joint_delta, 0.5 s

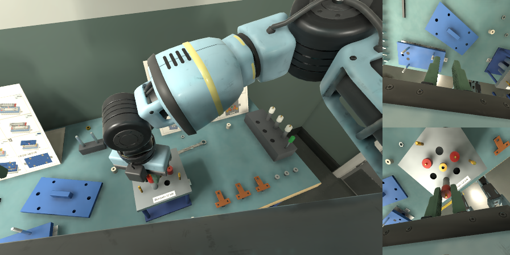R joints 117 -1 -109 105 99 -70 118, 323 67 191, 1 -1 -100, -29 -96 1, 19. L joints 128 83 -112 125 94 -90 54, 341 398 251, 0 0 -100, 22 -98 0, 26. Torso joints 493. Base. Head -7 50. Camera 122 -9 612, 63 -8 -77, -12 -99 0

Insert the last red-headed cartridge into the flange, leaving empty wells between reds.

R444480444477445544511481 L498499498498499502499500 T501 B500500500
